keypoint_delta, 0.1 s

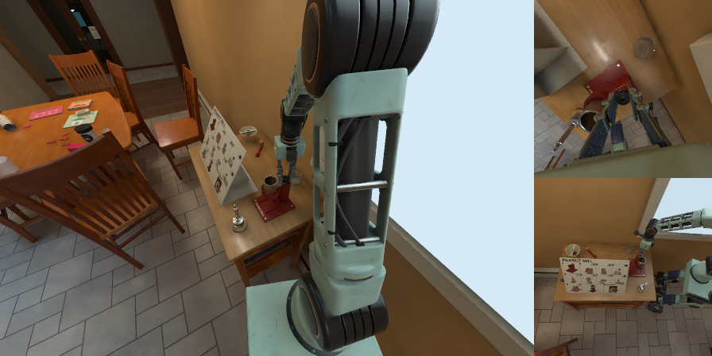R 75 533 490, 0 100 0, 99 0 16, 26. Base. Head -8 48. Camera 699, 0 74 67, 100 0 0

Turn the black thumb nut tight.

R500500500525500507474500493
